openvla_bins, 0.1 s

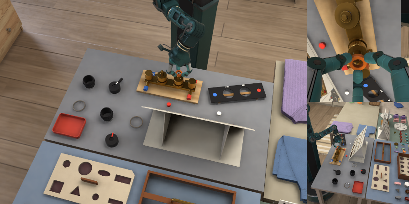R 115 -137 1489, 4 53 85, 86 -45 24, 27, tips 0 -21 152, 18 11 152, -20 11 152. Base. Camera 1321, -3 -52 -85

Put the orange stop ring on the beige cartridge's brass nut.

128 129 130 128 128 128 21 128 128 128 128 128 128 128 128 128 128 128 128
